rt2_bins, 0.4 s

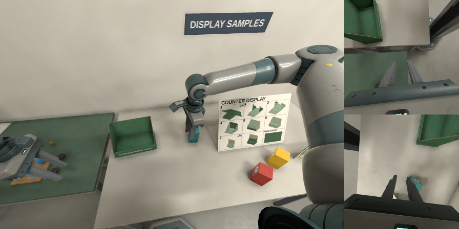R 482 -170 183, 0 0 -100, 100 2 0, 34. L 417 373 172, 1 -24 -97, -100 -4 0, 40. Base. Head -11 45. Camera 135 -15 681, 69 -14 -71, -20 -98 0

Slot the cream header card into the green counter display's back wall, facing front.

0 113 59 128 129 127 127 187 124 134 131 126 128 128 175 128 128 128 128 128
